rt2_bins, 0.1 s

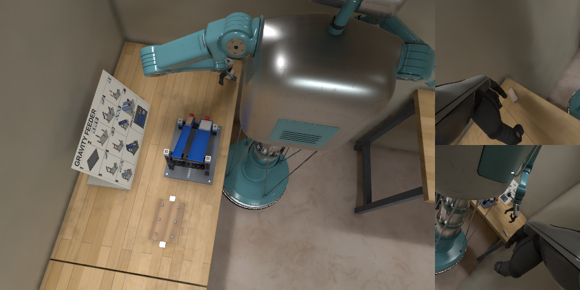R 303 -141 313, 0 0 -100, -14 99 0, 21, tips 15 22 125, 15 73 125, 6 43 74. L 235 264 118, -11 2 -99, -95 29 11, 44, tips 15 -6 120, 15 -88 121, 6 -43 74. Base. Camera -559 245 1282, 36 1 -93, 14 -99 5

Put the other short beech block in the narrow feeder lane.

0 128 128 128 128 128 128 197 128 128 128 128 128 128 128 128 128 140 125 123 127 123 126 130 128 129 129 128 127 129 128 128 128 128 128 128
